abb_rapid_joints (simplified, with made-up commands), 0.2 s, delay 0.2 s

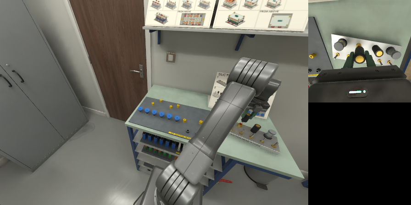R joints 26 51 54 0 75 -29, 603 -343 1007, 0 0 -100, 4 -100 0, 33. Torso joints 480. Base. Camera -87 29 1533, 73 28 -63, 36 -93 0
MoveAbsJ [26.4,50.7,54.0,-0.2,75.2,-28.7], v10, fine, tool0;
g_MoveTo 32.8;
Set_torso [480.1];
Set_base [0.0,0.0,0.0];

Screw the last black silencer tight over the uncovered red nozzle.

MoveAbsJ [26.2,50.7,54.8,-0.2,74.4,-28.5], v20, fine, tool0;
g_MoveTo 23.0;
